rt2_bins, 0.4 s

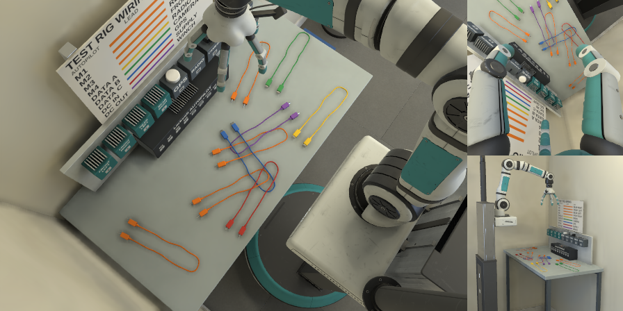R 520 -20 1389, 2 5 -100, 12 99 5, 157, tips 0 -86 147, 82 -26 147, 51 70 147, -51 70 147, -82 -26 147. Base. Camera 239 341 2126, 16 -24 -96, -79 -61 2

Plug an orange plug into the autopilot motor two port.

0 131 164 92 153 127 59 49 128 136 128 118 131 128 122 119 128 134 119 128 138 131 128 128 128 128
